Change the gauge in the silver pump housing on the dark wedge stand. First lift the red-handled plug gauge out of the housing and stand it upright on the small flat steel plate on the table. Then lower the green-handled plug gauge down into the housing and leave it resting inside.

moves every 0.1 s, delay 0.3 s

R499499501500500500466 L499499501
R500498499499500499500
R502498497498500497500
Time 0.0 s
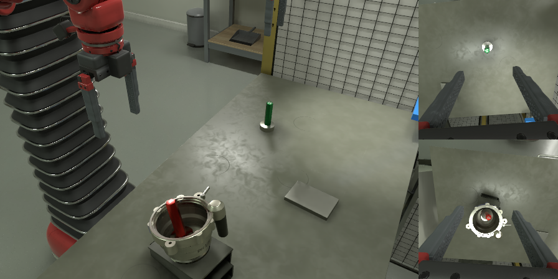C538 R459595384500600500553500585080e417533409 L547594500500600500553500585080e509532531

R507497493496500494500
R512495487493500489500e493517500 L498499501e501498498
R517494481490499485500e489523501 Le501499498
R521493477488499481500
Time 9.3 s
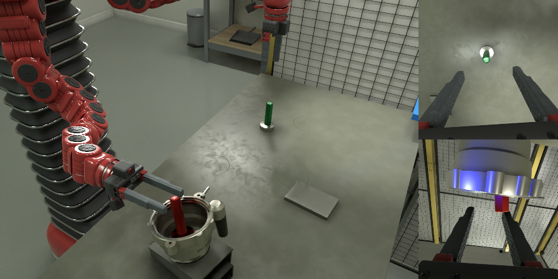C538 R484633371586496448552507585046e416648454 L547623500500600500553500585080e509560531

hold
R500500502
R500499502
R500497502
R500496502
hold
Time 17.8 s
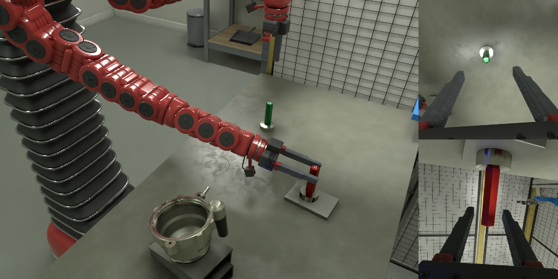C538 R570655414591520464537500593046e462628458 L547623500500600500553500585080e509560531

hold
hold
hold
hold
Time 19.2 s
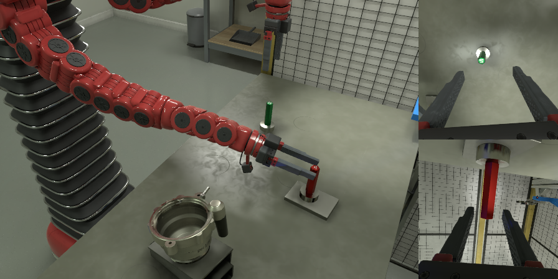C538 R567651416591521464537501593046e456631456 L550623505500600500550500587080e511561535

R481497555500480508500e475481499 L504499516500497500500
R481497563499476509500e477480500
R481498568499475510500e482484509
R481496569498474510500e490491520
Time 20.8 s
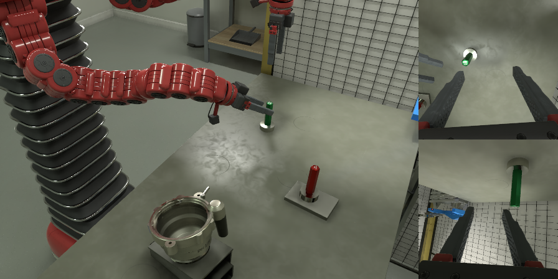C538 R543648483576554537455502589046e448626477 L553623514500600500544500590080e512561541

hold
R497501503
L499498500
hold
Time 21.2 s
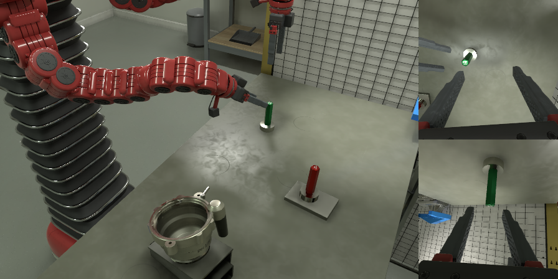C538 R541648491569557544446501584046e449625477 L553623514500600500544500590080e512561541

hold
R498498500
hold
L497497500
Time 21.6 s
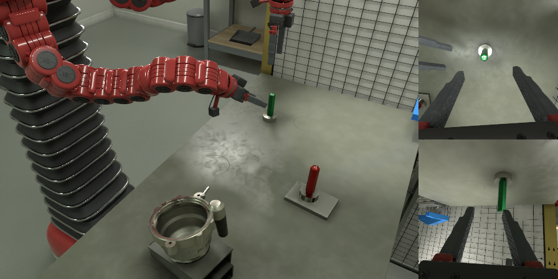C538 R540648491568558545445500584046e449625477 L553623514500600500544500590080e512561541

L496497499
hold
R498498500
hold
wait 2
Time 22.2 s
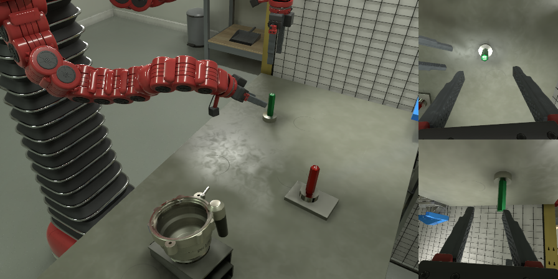C538 R540648491568558545445500584046e449625477 L553622514500600500544500590080e512561541

R500499506 L500499507500498500500
R503499513 L503499514500497500500
R507499526501501499500 L506499528500494500500
R510499536 L509499537500492500500
R510499536 L509498538500492500500
R508499530 L507498531500494500500
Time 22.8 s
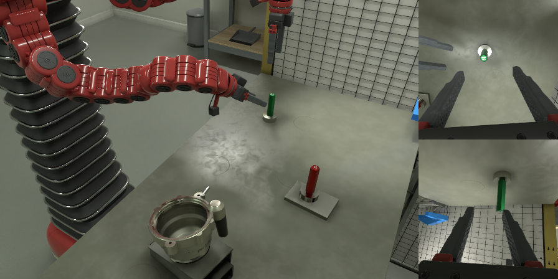C538 R541648493568558545445500584046e450624479 L553622516500600500542500591080e512561544

R504498518 L503498520
hold
hold
hold
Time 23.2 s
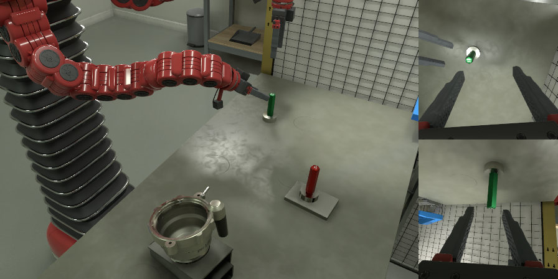C538 R544649504569557545446500584046e451624485 L556622527500600499535501594080e514561551

hold
R503502503
R507506505
R515512510
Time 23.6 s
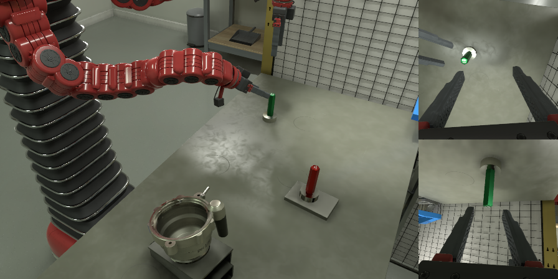C538 R545649505569557544446500584046e451624486 L557622529500600500534500594080e513561551

R521518514
R525519516500501499500
R523521516
R518517512 L498499500500499500500
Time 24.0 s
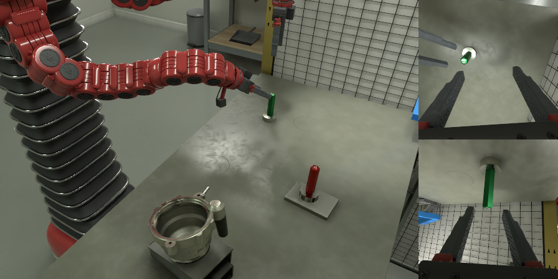C538 R549651508569557544446500584046e453623483 L557622529500600500535500594080e513561551

R512513508
R507507504
hold
hold
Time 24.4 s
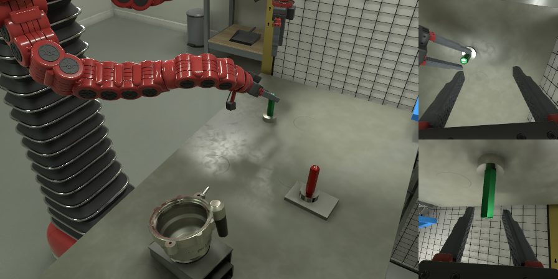C538 R556657512569557544446500584046e458621479 L557622529500600500534500594080e513561551

R499499499500500500460
R498498499500500500460
R498498499500500500460
R498498500500500500465
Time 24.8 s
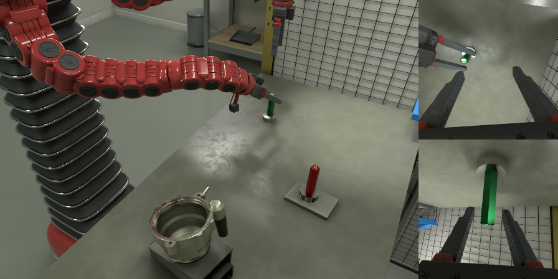C538 R557659513570557544447500585046e459621479 L557622529500600500534500594080e513561551

hold
hold
hold
hold
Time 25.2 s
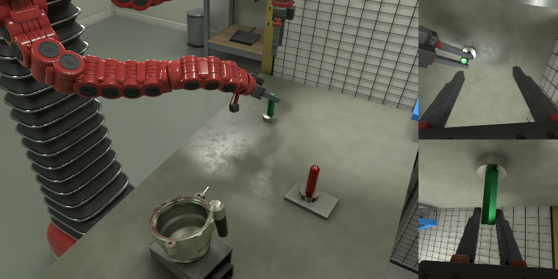C538 R557659513569557544447500585022e459621478 L557622529500600500534501594080e513561551

R498492500
R498483499
R495468493
R490457484500502499500
R482454467499503498500
R475458453499505497500
R470466441499505496500
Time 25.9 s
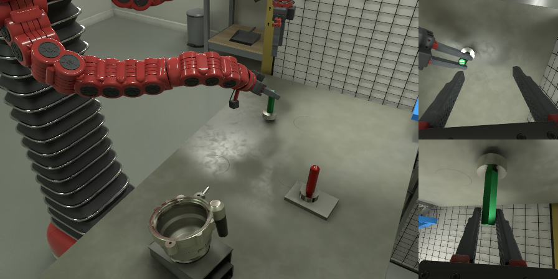C538 R556652511569558544447500585022e458618479 L557622529500600500534501594080e513561551

R468471435499506496500
R466474433499506496500
R465475432498506497500
R465475432498506497500
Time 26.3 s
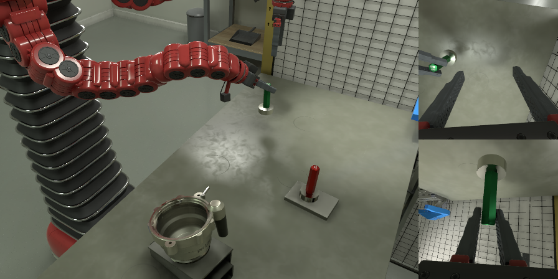C538 R548641495573556539451502587022e452620480 L557622529500600500534501594080e513561551

R465475432498506497500
R465475432498506497500e489496469
R465476432499506496500e488494466 Le501499497
R465478432499506497500
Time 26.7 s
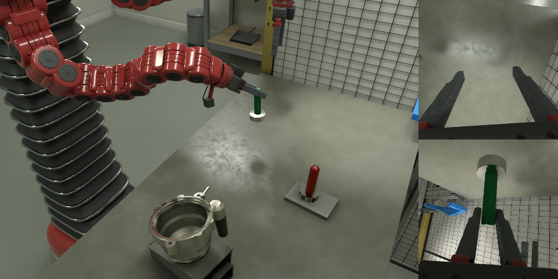C538 R537633475577555533457505590022e448620475 L557622529500600500534501594080e513561551

R465477430498506496500
R464479430498506497500
R463481430498506497500
R462482430498506497500
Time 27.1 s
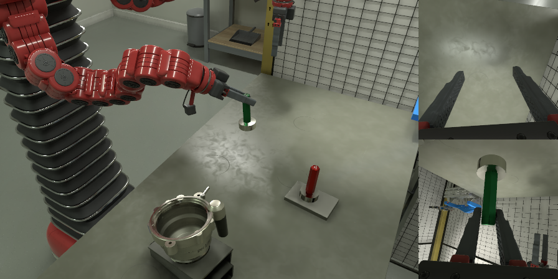C538 R527627454580553527463508593022e444618465 L557622529500600500534500594080e513561551

R462483429498506496500
R462484428498506496500
R462485429498506497500
R462487429498506497500
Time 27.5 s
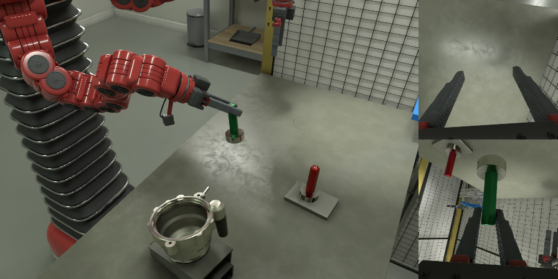C538 R516622433583551521470510595022e438616451 L557622529500600500534500594080e513561551

R462488429498506497500
R461489429498507497500
R461489429498507497500
R461489430498507497500
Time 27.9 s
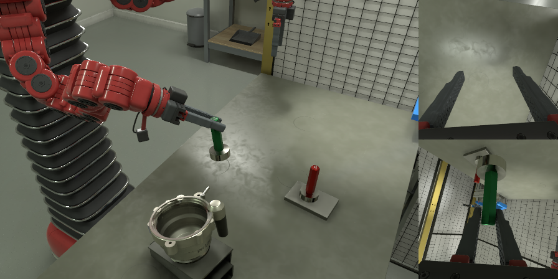C538 R506618411586549515476513596022e429615435 L557622529500600500534500594080e513561551

R461489430498507496500
R463493433498506497500
R467497439498506497500
R477504455499505497500
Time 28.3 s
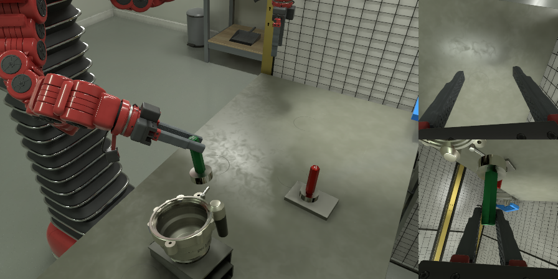C538 R495615389588546509482515597022e415612419 L557622529500600500534500594080e513561551

R486509471 L499499501
R494509486
hold
hold
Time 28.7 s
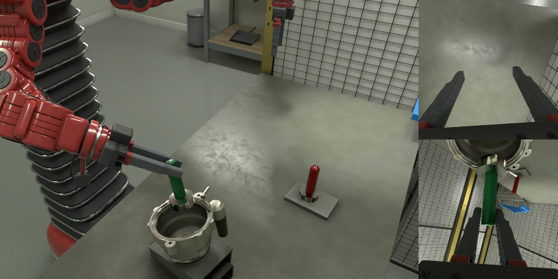C538 R486616373590544503488517598022e404611408 L556622528500600500534500594080e513561551

hold
hold
hold
R499498501 L499499501
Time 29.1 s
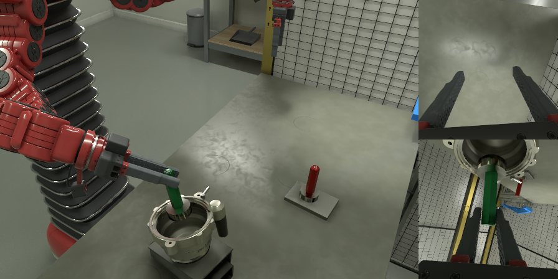C538 R486618372590544503489517598022e403612408 L557622528500600500534500594080e513561551

R500498502
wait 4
R500504501499500500500
R501511500499500501500
R504524498499500502500e503508503
R506535496500501503500e504512504
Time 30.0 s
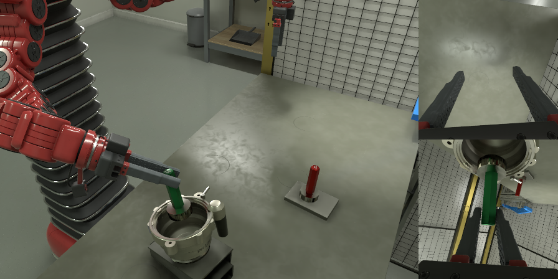C538 R487618372590544503489517598022e404613408 L557622528500600500534500594080e513561551

R507541495500501502500
R505542495
R504534496
R502525496
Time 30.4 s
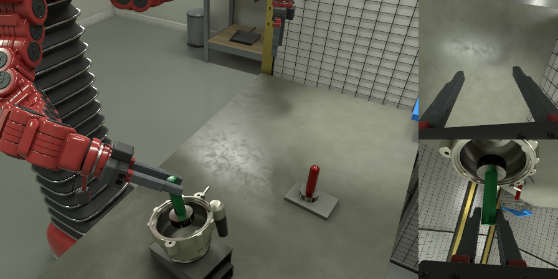C538 R488626371589545502489517598022e405616409 L557622528500600500534500594080e513561551

R501516498
R501510499499500501524
R500505500
hold
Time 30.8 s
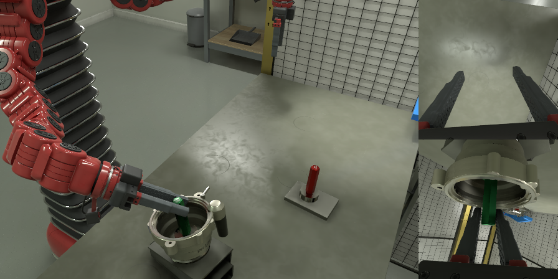C538 R490637369589546502489517598022e405621409 L557622528500600500534500594080e513561551

R499501500500500500500
hold
hold
hold
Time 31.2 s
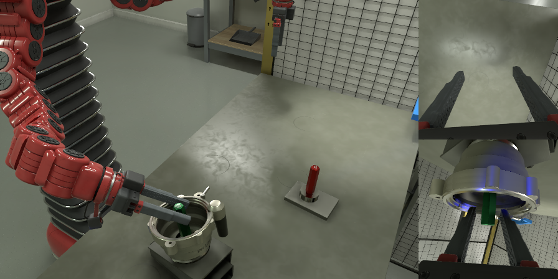C538 R490639369588547502489518598046e405621409 L557622529500600500534500594080e513561551

hold
R496494502
R493488502
R487477503
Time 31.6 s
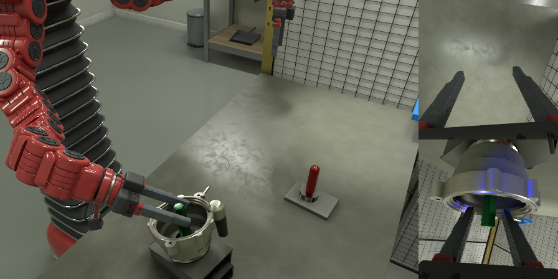C538 R490640369589546502489517598046e405621409 L557622528500600500534500594080e513561551

R482466504
R476455506
R472448507
R471447508
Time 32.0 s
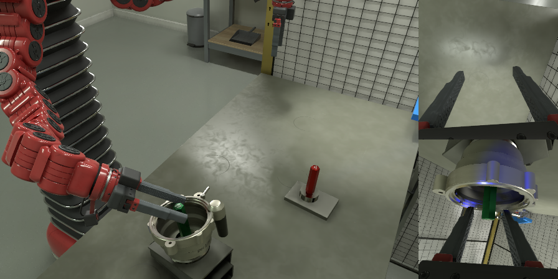C538 R487635370589547502489518598046e404620409 L557622528500600500534500594080e514561551

R473451507
R478461505
R484472504
R491483503
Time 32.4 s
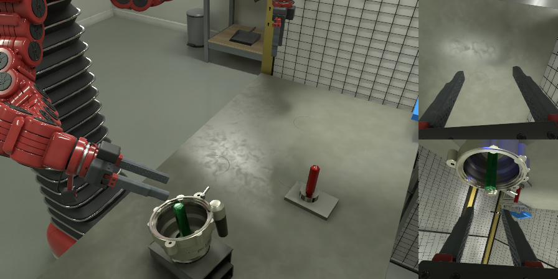C538 R479619371589546501490518598046e401614409 L557622528500600500534500594080e513561551

hold
hold
hold
hold
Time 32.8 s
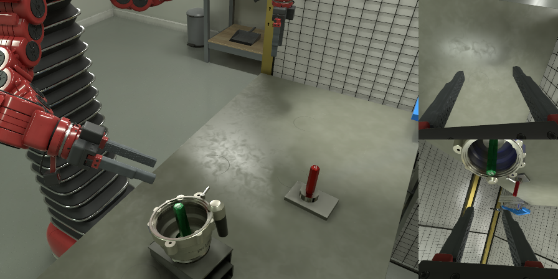C538 R475612372588547502489518598046e399610407 L557622528500600500534500594080e514561551

hold
R499499501
hold
hold
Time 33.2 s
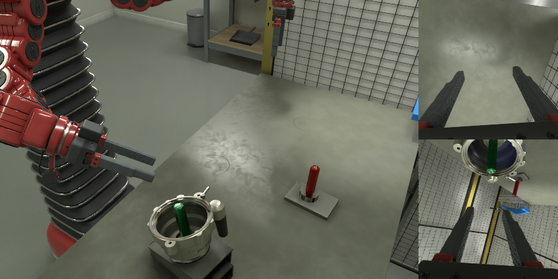C538 R475612372589546502489517598046e398609407 L557622528500600500534500594080e513561551

hold
hold
hold
hold
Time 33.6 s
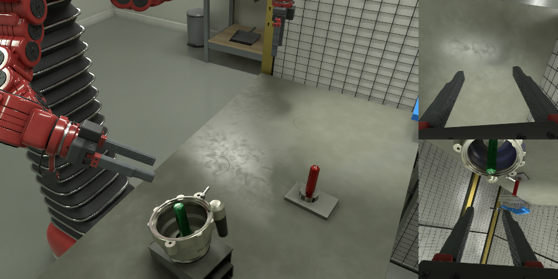C538 R475612372589546502489517598046e398609407 L557622528500600500534500594080e513561551

done
